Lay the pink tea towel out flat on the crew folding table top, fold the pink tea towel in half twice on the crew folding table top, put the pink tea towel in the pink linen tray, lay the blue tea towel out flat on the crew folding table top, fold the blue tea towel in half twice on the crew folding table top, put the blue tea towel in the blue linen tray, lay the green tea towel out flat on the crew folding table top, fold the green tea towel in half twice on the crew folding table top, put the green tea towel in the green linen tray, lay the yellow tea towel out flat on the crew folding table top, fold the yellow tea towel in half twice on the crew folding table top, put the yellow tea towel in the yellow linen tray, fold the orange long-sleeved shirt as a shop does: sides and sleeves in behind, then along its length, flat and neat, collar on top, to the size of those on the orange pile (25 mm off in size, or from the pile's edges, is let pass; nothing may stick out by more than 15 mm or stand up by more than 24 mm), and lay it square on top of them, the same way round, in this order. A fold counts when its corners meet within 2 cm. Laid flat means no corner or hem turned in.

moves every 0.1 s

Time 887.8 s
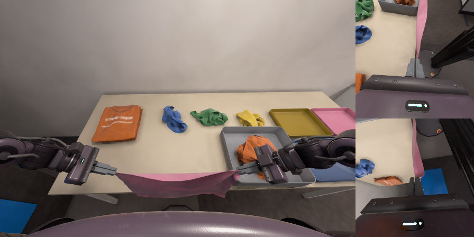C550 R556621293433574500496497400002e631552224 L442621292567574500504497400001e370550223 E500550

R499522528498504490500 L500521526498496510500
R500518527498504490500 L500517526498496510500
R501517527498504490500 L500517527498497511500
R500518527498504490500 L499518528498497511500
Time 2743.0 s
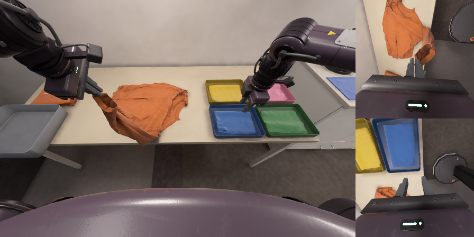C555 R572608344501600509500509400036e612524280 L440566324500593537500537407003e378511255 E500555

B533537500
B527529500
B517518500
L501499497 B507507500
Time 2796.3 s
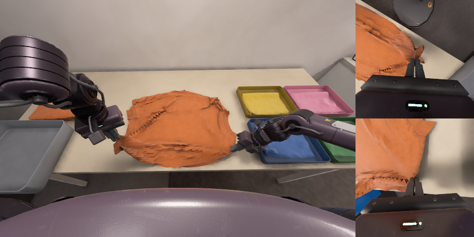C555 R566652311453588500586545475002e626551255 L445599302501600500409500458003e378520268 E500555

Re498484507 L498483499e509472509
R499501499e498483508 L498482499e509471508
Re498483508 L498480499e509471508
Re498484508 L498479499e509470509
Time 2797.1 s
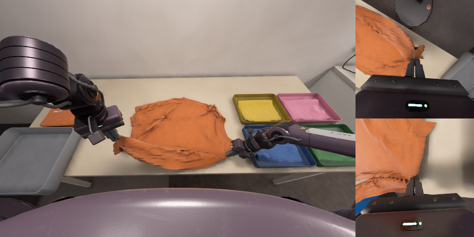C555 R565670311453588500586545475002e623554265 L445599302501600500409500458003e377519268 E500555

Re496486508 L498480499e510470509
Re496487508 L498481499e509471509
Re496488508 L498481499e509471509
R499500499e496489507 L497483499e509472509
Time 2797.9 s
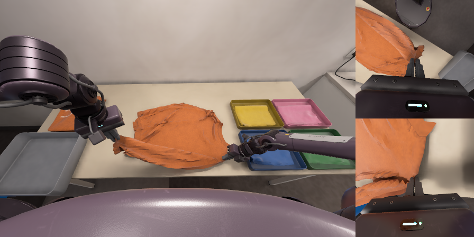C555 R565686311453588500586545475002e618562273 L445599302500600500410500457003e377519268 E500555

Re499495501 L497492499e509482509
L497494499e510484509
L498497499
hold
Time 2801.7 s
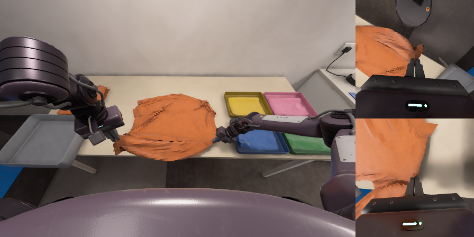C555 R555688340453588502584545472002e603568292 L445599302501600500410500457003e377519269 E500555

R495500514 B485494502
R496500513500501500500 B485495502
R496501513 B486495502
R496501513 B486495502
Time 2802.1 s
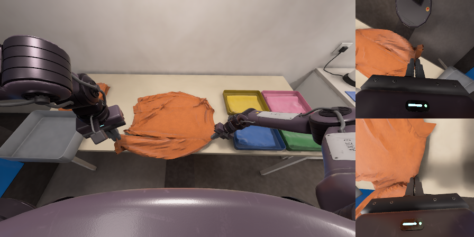C555 R555687347453588502584545471002e601569296 L447599303501600500410500457003e380518271 E500555

R497501512 B487496503
R497501512 B487496503
R497501511 B488495503
R497501511 B489495503
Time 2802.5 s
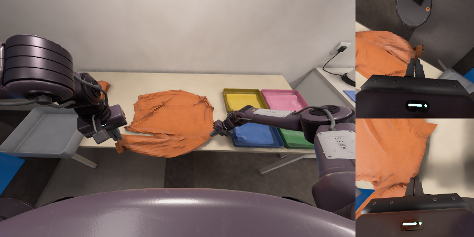C555 R555687352453588502584545471002e599570298 L448599303501600500410500457003e382517271 E500555

R497500510500501500500 B490495502
R497500508 B490496502
R498500507 B491496501
R497500506501500500500 B492496501
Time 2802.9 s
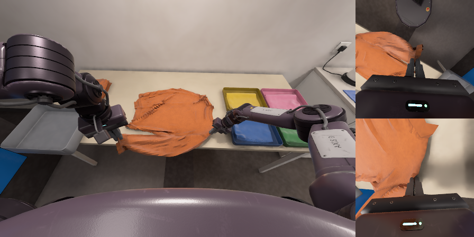C555 R554687356453588502584545470002e596571299 L449599302501600500410500457003e384516271 E500555

R497500505 B493495500
R499501505 B494496500
R499501504 B495497500
R498501503 B496498501
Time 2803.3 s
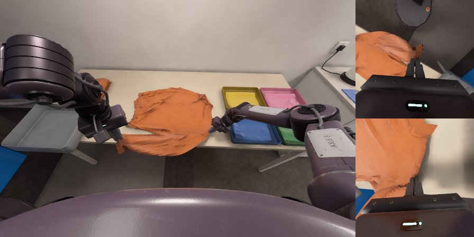C555 R553687358453588503584546470002e594572300 L449599302501600500410500457003e383516270 E500555

R499500502 B497498501
hold
R500500500
hold
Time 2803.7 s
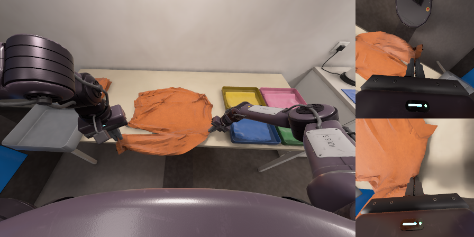C555 R553687359453588503584545470002e594572300 L449599302501600500410500457003e384516270 E500555

hold
hold
hold
hold
hold
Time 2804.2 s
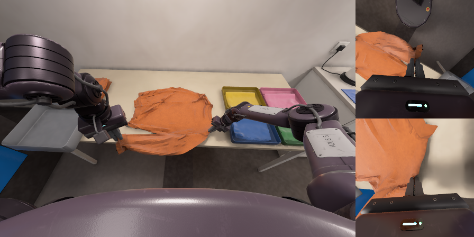C555 R553687359453588503584545470002e594572300 L449599302501600500410500457003e384516270 E500555

hold
L500501499
L500502498500498500500
R500501498 L499503498500495500500
R501503497 L499504497500491500500
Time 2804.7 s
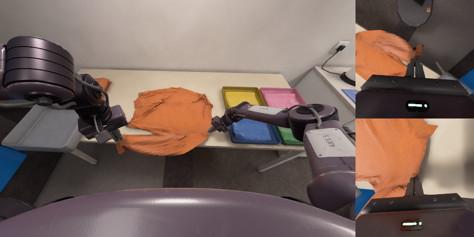C555 R553688358453588503584545470002e594572300 L449600302501600500412500453003e383517270 E500555

R502504497 L499506496500487500500
R502503497 L500508496501485500500
R502503497 L500508497501483501500
R502504497 L499508497500483501500
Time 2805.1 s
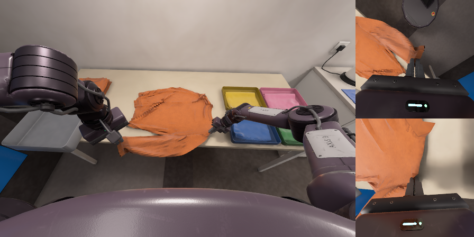C555 R554689357453588503584545470002e594573300 L449603301500600500426500433003e383518271 E500555

R502505497 L499508498500483500500
R501504498 L499508497500483500500
R501503498 L499507497500483500500e500500500
R501503497 L498507497501483500500e500500499
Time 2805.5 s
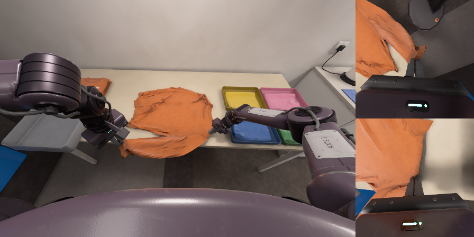C555 R555690357453588503584545470002e594574299 L448605300500600500443500418003e383520271 E500555

R502504497 L498507498501483500500
R502504497 L498508498500483500500
R501504497 L498508499500483500500
R500503498 L498508500500483500500
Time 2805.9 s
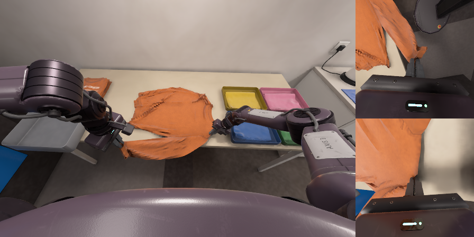C555 R555692356453588503584545470002e594575299 L447609300500600501469500405003e382521271 E500555

R500503498 L499508499500483500500
R501503498 L499508499500484500500
R501503498 L499507499500486500500
L499505499500490500500
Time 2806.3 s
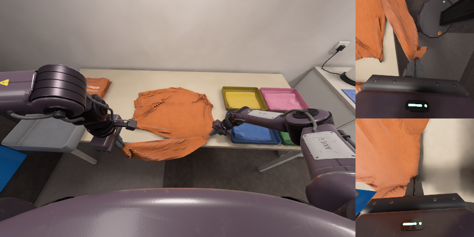C555 R556693355453588503584545470002e593576299 L447612300500600500491500400003e382523272 E500555

R500501499 L499504498500494500500
L499502498500497500500
hold
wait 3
R501501498 L501500499
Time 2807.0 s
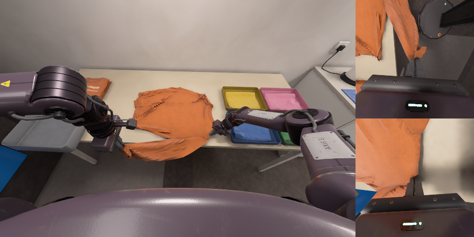C555 R556693355453588503584545470002e593576299 L446613300500600500495500400003e381524272 E500555

L502500498
hold
R501500499
hold
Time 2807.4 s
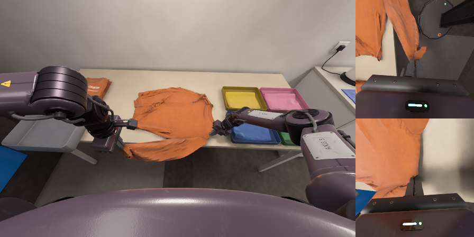C555 R556693355453588503584545470002e594576298 L447612300500600500494500400003e382524273 E500555

hold
hold
R500501499500500500522
hold
R500500499
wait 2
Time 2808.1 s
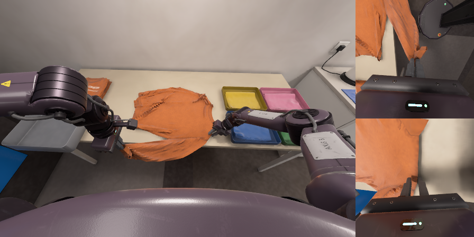C555 R556693355453588503584545470018e594576298 L447612300500600500494500400003e382524273 E500555

hold
hold
hold
hold
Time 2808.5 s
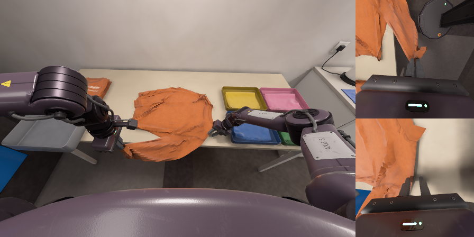C555 R556693355453588503584546470024e594576299 L447612300500600500494500400003e382524273 E500555

hold
R502498499
R504494499
R507486499
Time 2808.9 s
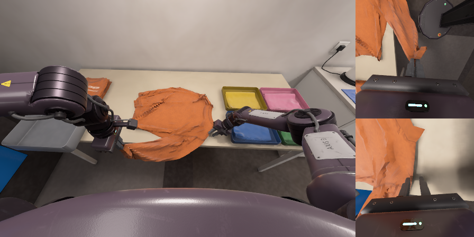C555 R557692355453588503584545470024e595575298 L447612300500600500494500400003e382524273 E500555

R509480498
R507476497500500498500
R502475497500500495500
R496474496499500493500
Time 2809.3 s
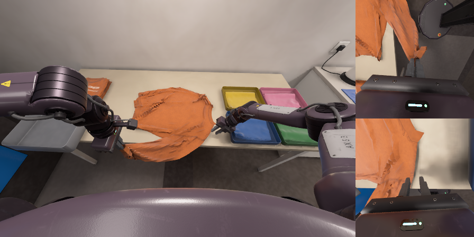C555 R559682355456590503585542470024e601566297 L447612300500600500494500400003e381524273 E500555

R490474495499500491500
R487475496499500490500
R487476495499500490500
R487477495499500491500
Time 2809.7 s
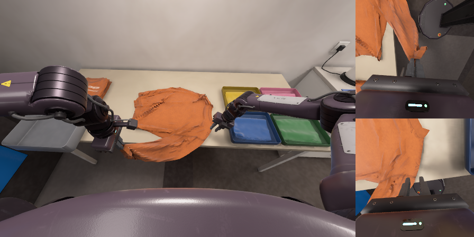C555 R555671353470595502590529469024e602557298 L447612300500600500494500400003e382524273 E500555

R488479495500500492500
R491485496500500494500
R495492497499500496500e493491506
R498497499 Le501496499
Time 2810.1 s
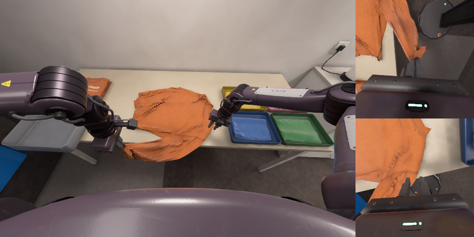C555 R551663352479598502593521469024e601552300 L447612300500600500494500400003e382524273 E500555

hold
R501500499
hold
hold
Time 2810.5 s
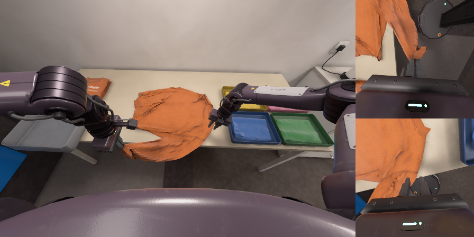C555 R551663352479598501593520469024e600551300 L447612300500600500494500400003e382523272 E500555

hold
hold
hold
hold
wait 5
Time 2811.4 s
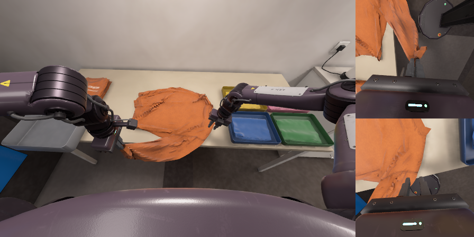C555 R551663352479598501593520469024e600551300 L447612300500600500494500400003e382523273 E500555

B503501499
B510504498
B519508497
L499502502 B528512495
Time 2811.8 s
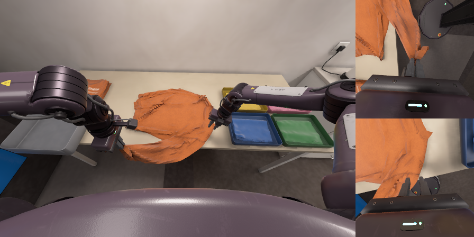C555 R551663352479598501593521469024e600552302 L447612301500600500494500400003e381523274 E500555

B535515494
B540517493
B543519493
B544521492
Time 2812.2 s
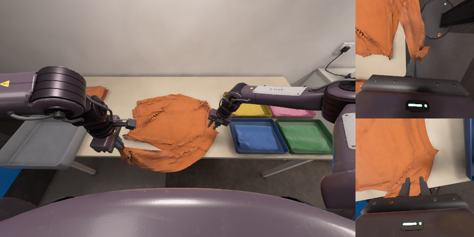C555 R548664352478598501593521469024e595552299 L444612300499600500494500400003e377524269 E500555

B544521492
B541518493
R496498497501500499500 B537515493
B531511494
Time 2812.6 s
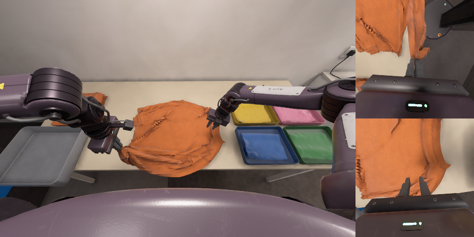C555 R548663351480598501593520469024e598552299 L444613299500600500495500400003e378525267 E500555

L503499498501500501500 B523508495
B514504497
B506502498
hold
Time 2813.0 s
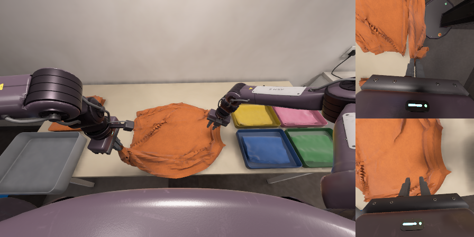C555 R547664351479598501593520469024e596551300 L444613299500600500494500400003e376525268 E500555

hold
hold
hold
hold
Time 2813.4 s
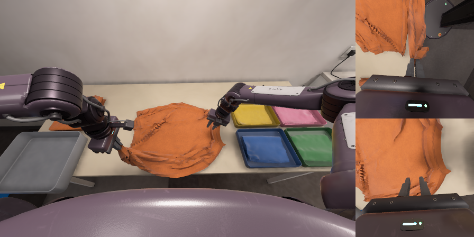C555 R547664352479598501593520469024e595552301 L443613300500600501495501400003e376525270 E500555

hold
L497501498
hold
hold
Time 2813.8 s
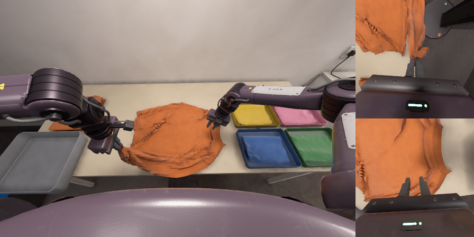C555 R547663351479598502593520469024e595552301 L444613299500600501495501400003e376525270 E500555

L499501499
L498501499
hold
L497501499
